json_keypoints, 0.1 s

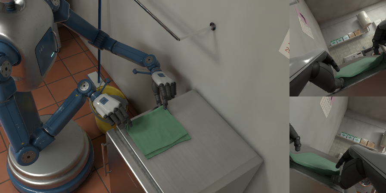R 610 -123 890, 67 -21 -72, 54 -53 65, 15, tips 22 40 177, 22 92 178, 9 62 105, -14 58 93, -31 56 84. L 763 36 885, 28 -70 -65, -49 48 -73, 14, tips 21 -41 177, 22 -93 178, 9 -62 105, -14 -57 94, -30 -56 83. Camera 846 -1044 2176, -11 65 -75, 98 22 4
{"right": {"points": [530.5, -98.0, 976.0, 600.8, -113.5, 878.4, 619.9, -132.2, 901.5], "thumb": [21.6, 40.4, 176.9], "index": [21.7, 92.2, 178.4], "middle": [9.2, 61.9, 104.8], "ring": [-14.4, 58.4, 92.6], "little": [-30.7, 55.7, 83.9]}, "left": {"points": [729.0, 120.3, 963.3, 754.4, 44.0, 872.7, 771.2, 27.6, 897.7], "thumb": [21.2, -41.5, 176.5], "index": [21.7, -92.5, 177.8], "middle": [8.9, -61.6, 105.5], "ring": [-14.2, -57.1, 93.8], "little": [-30.4, -56.0, 82.7]}}

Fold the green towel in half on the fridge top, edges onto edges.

{"right": {"points": [530.7, -98.1, 976.0, 601.1, -113.7, 878.5, 620.0, -132.3, 901.4], "thumb": [21.6, 40.6, 176.9], "index": [21.3, 92.1, 178.7], "middle": [9.1, 62.2, 105.0], "ring": [-14.4, 58.0, 93.3], "little": [-30.3, 55.8, 83.9]}, "left": {"points": [729.6, 120.2, 963.7, 754.4, 44.3, 872.2, 772.4, 26.9, 898.9], "thumb": [21.3, -40.1, 176.9], "index": [20.8, -93.0, 177.8], "middle": [8.8, -61.7, 105.7], "ring": [-14.2, -57.1, 93.9], "little": [-30.3, -55.0, 85.0]}}
